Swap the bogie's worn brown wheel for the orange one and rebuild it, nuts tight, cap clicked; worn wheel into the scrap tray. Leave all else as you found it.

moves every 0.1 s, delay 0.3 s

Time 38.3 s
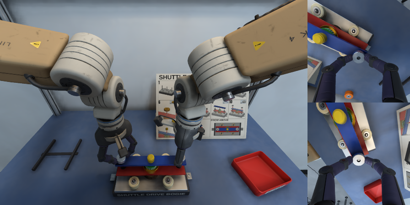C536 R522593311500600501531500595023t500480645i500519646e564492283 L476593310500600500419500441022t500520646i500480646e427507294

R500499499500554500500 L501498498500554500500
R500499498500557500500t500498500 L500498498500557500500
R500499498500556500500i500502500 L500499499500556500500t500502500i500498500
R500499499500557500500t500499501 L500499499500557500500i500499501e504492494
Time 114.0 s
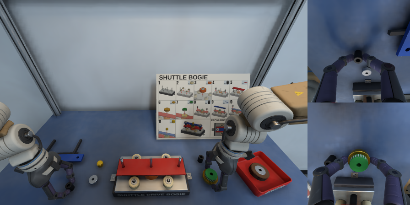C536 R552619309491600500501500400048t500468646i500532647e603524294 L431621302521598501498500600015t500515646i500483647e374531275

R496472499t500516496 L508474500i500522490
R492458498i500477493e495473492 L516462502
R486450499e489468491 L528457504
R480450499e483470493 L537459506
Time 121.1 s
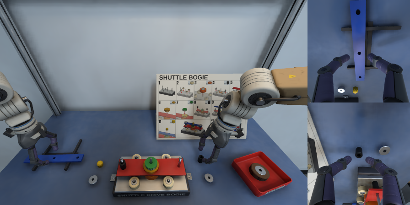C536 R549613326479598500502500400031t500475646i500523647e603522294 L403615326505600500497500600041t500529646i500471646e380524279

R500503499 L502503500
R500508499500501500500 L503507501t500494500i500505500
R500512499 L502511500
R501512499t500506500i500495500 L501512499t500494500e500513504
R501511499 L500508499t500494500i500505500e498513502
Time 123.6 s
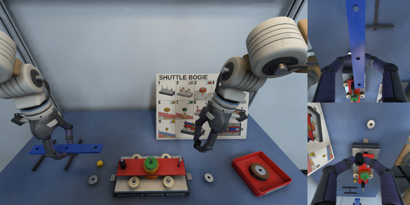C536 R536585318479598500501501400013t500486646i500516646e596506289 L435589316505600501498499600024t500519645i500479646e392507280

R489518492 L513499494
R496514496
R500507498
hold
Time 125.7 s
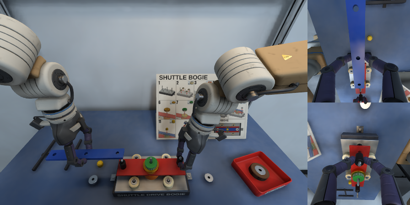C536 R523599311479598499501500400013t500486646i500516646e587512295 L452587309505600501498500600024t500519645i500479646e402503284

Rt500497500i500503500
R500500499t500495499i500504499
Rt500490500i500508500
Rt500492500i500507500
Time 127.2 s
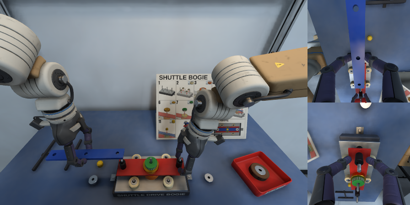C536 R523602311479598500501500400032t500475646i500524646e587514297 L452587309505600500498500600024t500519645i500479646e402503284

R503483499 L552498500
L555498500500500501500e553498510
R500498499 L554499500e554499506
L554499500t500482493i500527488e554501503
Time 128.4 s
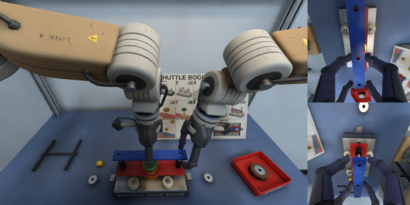C536 R524591311479598500501500400040t500471646i500528646e588508293 L499590310503600500498500600024t500519645i500479646e446505291

hold
hold
R499499499 L498498499
R498499499
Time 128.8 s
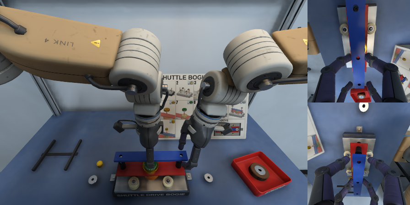C536 R524591311479598500501500400040t500471646i500528646e589508293 L499591311504600500498500600024t500519645i500479646e447506292

L498499499
R499499499
hold
L499498498
Rt500505500i500495500 Lt500480492i500530486
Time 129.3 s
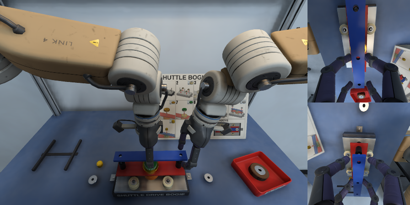C536 R524591311479598500501500400040t500471646i500528646e588508293 L499591311504600500498500600024t500519645i500479646e446506292

R500498498 Li500531485
hold
Rt500505500i500495500
Ri500495500
Rt500505500
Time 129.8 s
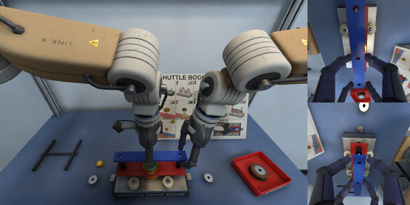C536 R524591311479598500501500400034t500475646i500525646e588508293 L499591311504600500498500600023t500519646i500479646e446506292

Rt500503499i500494498
Rt500511496i500482494
Rt500519492i500471487
Rt500521491i500470486
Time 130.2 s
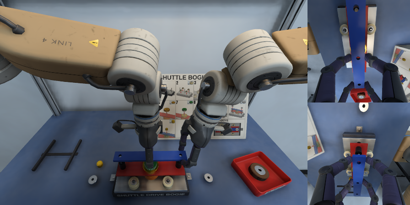C536 R524591311479598500501500400027t500479646i500522647e589508293 L499591311504600500498500600023t500519646i500479646e446506292

Rt500522491i500469486
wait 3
R499500499 L499499499
R499501499 L499500499
R499503499 L499502499
R499503499 L499503499
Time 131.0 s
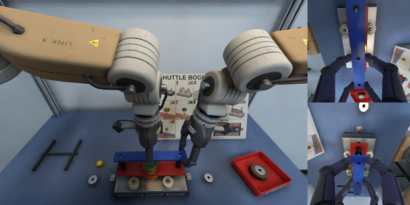C536 R524591311479598500501500400023t500480646i500520646e589508293 L499591311504600500498500600023t500519646i500479646e446506292

R499504499 L499504499
R500504499501499500500e498500500 L499504498
R500503498
hold
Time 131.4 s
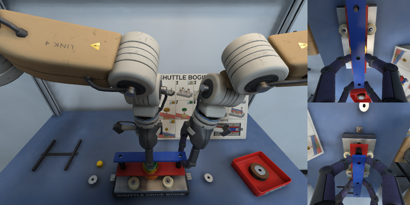C536 R524593311479598500501500400023t500480646i500520646e588509294 L499593311504600500498500600023t500519646i500479646e446507292

hold
L499499499
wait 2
R499502499 L499502499
R499506499 L499506499
R499508499 L499508499
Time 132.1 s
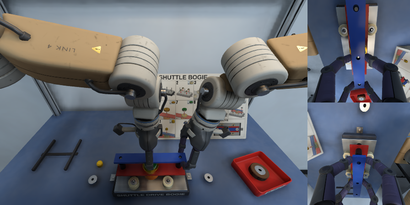C536 R524594311479598500502501400023t500480646i500520646e588509293 L499594311504600500498500600023t500519646i500479646e446508293

R500508499t500516494i500476491 L499507499t500484494i500524490
R500506499t500506498i500491497 L500505498t500495498i500509497
Rt500499500i500501500 L499503499t500501500i500499500
R499500499t500497500i500503500 L499502499t500503500i500497501
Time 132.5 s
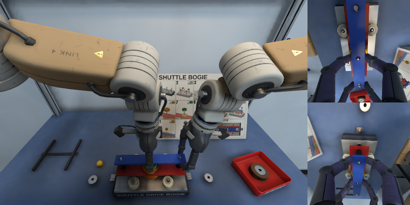C536 R524596311479598500502501400023t500480646i500520646e588510294 L499596311504600500498500600023t500519646i500479646e447509293

Rt500495500i500505500 Lt500504500i500494501
Rt500493500i500507500 Lt500508500i500491502
Li500489502
Ri500503500 Lt500504500i500494501
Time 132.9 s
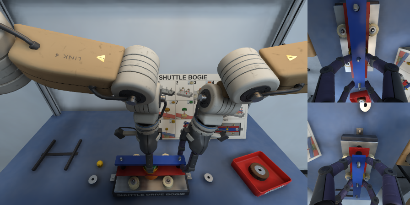C536 R524598311479598500502501400028t500478646i500522646e588511295 L499597311504600500498500600026t500522646i500479645e447510294

Rt500499500 Li500499500
Li500502500
hold
hold
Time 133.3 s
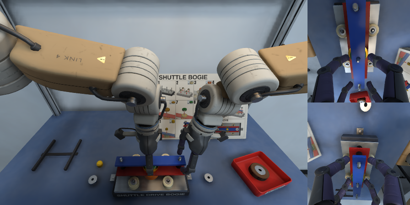C536 R524598311479598500502501400041t500471646i500528646e588511295 L499598311504600500498500600043t500529646i500469647e447510294

hold
R499486498 L500486498
R500474498500499499500i500499500 L499474498500498500500t500499500i500501500
R501472498500493498500t500506499i500491498 L493470498500492501500t500494499i500509498
R502477499500486498500t500501500i500499500 L485474497500486501500t500499500i500501500
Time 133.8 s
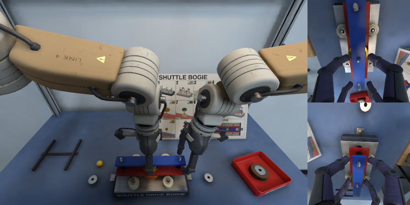C536 R524598311479598500502501400041t500471646i500528646e588511295 L499598311504600500498500600041t500529646i500471647e447510294

R506484499500482497500t500508498i500488497 L474484497500482501500t500492498i500511497e478488497
R511489498500480497500t500498500i500503501 L465492497500481500500t500502500i500497501e469488497
R516494497500480497500 L460497496500481500500e465492498
R519498497501481497500t500496501 L459499495499482501500t500504501
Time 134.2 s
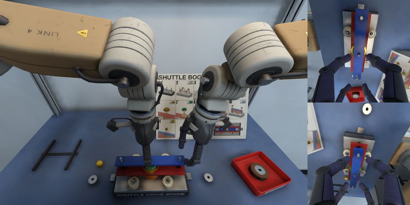C536 R525588311481598498515501401034t500474646i500524646e587506292 L495587310503600501485499599034t500526646i500475646e444505292

R520501497501481497500 L459499496499482501500
R519504497501480497500 L459499496499481501500
R516507498502481498500 L461502496500481501500e469497493
R515511498502481498500 L462506496499481501500e472497491
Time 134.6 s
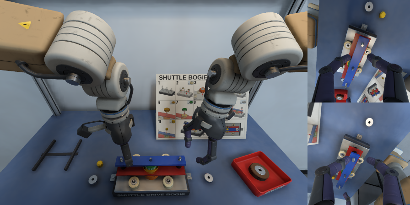C536 R532586310486599494542501409037t500472646i500526646e589502289 L479586309502600502458500591037t500527646i500474647e430501291

R513515498502481497500 L468513496499482501500
R512517498502481497500 L472520497499482501500
R510517498502481498500e498503503 L475527498500481501500
R511518497502481498500 L478531498500481501500
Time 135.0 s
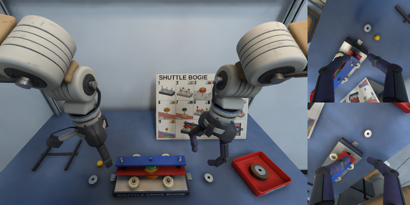C536 R539590310491599493566501425037t500472646i500526646e592502289 L463588308501600501435500576037t500528646i500473647e415501288

R511518497502481498500 L480533497500482500500
R512518498503481499500 L481533497500482500500
R512518498503481499500 L485534497500482500500
R511517498503481499500 L492530498500484500500
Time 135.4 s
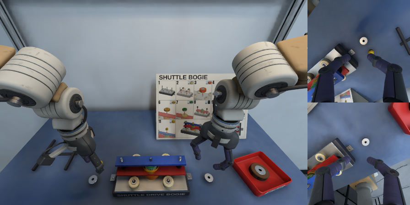C536 R544598309496600494584500446038t500472646i500527646e591504290 L453600308500600501417500556038t500528646i500473647e407507290

R510518497503481499500 L496524499500490500500
R508519498503481499500 L499514499
R505519498502482500500 L500506499
R502517498502484500500
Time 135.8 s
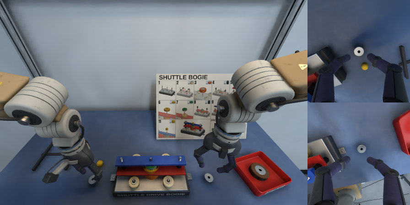C536 R549606309499600497596500471038t500472646i500527646e592507291 L448614307500600500406500535038t500528646i500473647e402518293

R501514499502490500500
R500512499
R500506499
hold
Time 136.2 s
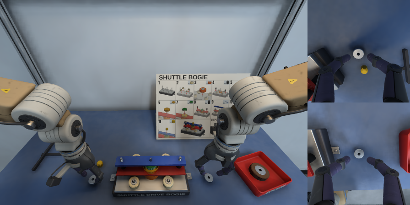C536 R550614309500600500600500495038t500472646i500527646e592511293 L448617307500600500406500534038t500528646i500473647e402521294

hold
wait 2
L501499499
hold
L501499499
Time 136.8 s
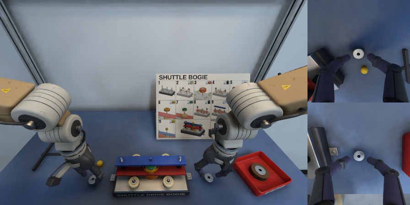C536 R550617309500600500600500496038t500472646i500527646e592513295 L448617307500600501406500534038t500528646i500473647e402521294

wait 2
R500503499 L500503499
R501508499t500504500i500495500 L500508499t500495500i500505500
R501512499 L500512499
R500513499t500504500 L501513499t500495500i500505500
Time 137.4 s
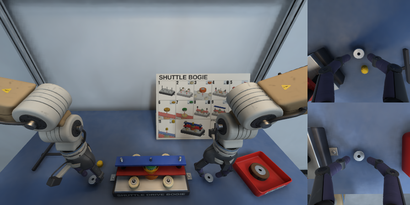C536 R550617309500600500600500496038t500472646i500527646e592513295 L448617307500600501406500534038t500528646i500473647e403521294

R500508499t500504500i500495500 L501508499t500495500i500505500
Rt500504500i500495500 Lt500495500i500505500
R500499498t500504500 Lt500499500i500501500
Rt500502499i500496498 Lt500494498i500510497
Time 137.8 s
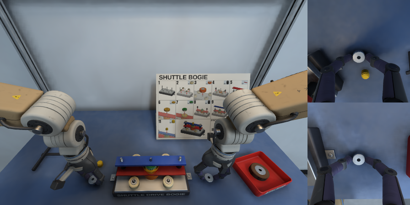C536 R551622309500600500600500496029t500476646i500522646e591517296 L448622307500600500406500534028t500523646i500478647e403524295

R500498499t500508497i500487495 L500498499t500488495i500519492
R500494499t500514495i500478491 L500494499t500484493i500525489
R500489499500499500500t500516494i500477491 L500488499500499501500
R499483499500493500500t500516494i500477491 L502479499500493501500t500484494
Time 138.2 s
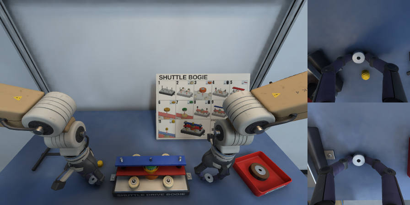C536 R551622309500600500600500496025t500478646i500520647e591517297 L448622307500600501406500534025t500521646i500479647e403525295

R498478499500488500500t500516494 L504471499500487500500
R496475499500484500500 L509467499500482500500
R493474499500482500500 L513466500500481500500
R491475500500482500500 L516466501500481500500
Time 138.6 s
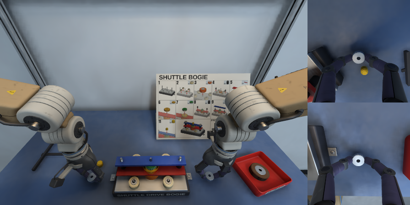C536 R550617309500600500600500502023t500479646i500519646e592515295 L449616307499600501404499528023t500520645i500480646e403522295

R489475500500482500500 L516466501500481500500e514476494
R488475500500482500500 L517465501500480500500e517471492
R488475499500482500500 L516465500500480500500e516475492
R488475500500482500500 L517466500500481499500e515479492
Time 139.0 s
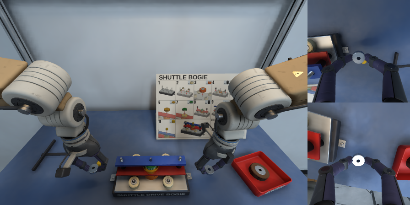C536 R547607309500600500596500527023t500479646i500519646e591508292 L454603308500600501400500501023t500520645i500480646e406514293

R488475500500482500500 L517468500499481499500e517478490
R488474500500482500500 L521472501500480500500e521481492
R488475499500482500500 L524478501500480500500e524489497
R488475499500482500500 L528488502500481500500e526497503
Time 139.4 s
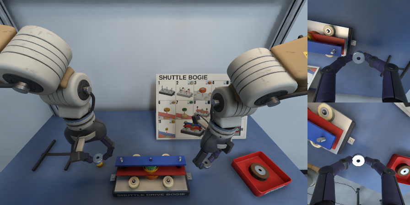C536 R542598309500600500586500551023t500479646i500519646e587501289 L461589308500600501404500473023t500520645i500480646e412503289

R488476500500482500500 L529498502500481500500
R486479501500482500500 L523509501500482500500
R483483501500482500500 L514516500500483499500
R479489501500482500500 L505517500501490499500
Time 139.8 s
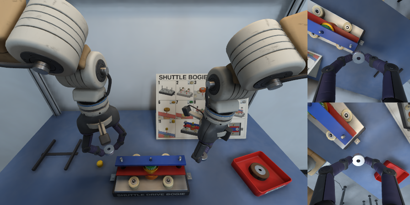C536 R537587310500600501570500572023t500479646i500519646e583495285 L471582310499600500415499447023t500520645i500480646e421498287

R476494500500482499500 L500513499
R477500500500481500500 L499506499
R480505500500482500500 L500501498500500500500
R487511500500483500500
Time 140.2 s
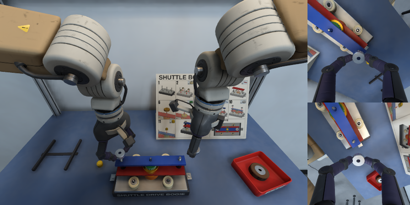C536 R530582310500600500548500588023t500479646i500519646e577491283 L476588310499600500427500432023t500520645i500480646e427502291

R493514499500485500500 L500499499
R498514499500491501500
R500511499
R500506499
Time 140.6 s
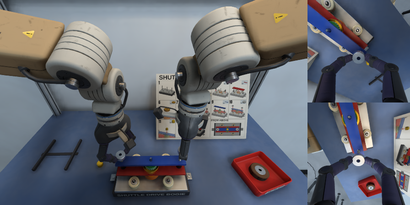C536 R523585311501600500524500597023t500479646i500519646e569492284 L476589310499600500427500432023t500520645i500480646e428503292

hold
hold
hold
hold
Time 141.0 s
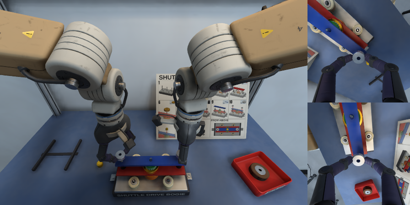C536 R522589311500600500519500598023t500479646i500519646e568495286 L476589310499600500427500432023t500520645i500480646e428503292

hold
R501498499
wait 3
R501500499
L501500498
R500502499 L501502498
R500504499 L500504499
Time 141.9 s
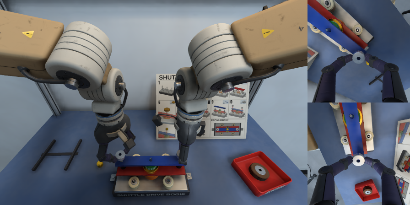C536 R522589311500600500520500598023t500479646i500519646e568495286 L476589310499600500427500432023t500520645i500480646e428503292

R500506499 L499505499
R500506499 L500506499
R500505498 L500505498
R500503498 L500503498
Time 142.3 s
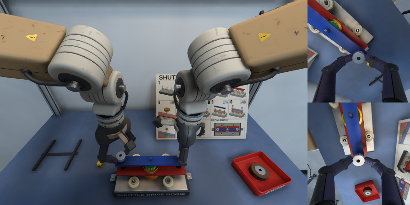C536 R522591311500600500520500598023t500479646i500519646e568496287 L476591310499600500427500432023t500520645i500480646e428504292

R501501499 L500501499
R501500499
hold
hold
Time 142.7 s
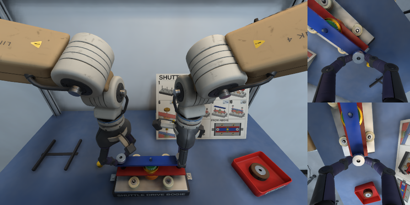C536 R522593311500600500520500598023t500479645i500519646e568497288 L476593310499600500427500432023t500520645i500480646e428505293

R501500499501509500500 L500499498500509500500
R501500499501520500500 L500499498500520500500
R501500499500535500500 L501499499500536500500e502494496
R501500499500549500500 L501499499500549500500
R501500499500556500500e502508506 L501499498500555500500
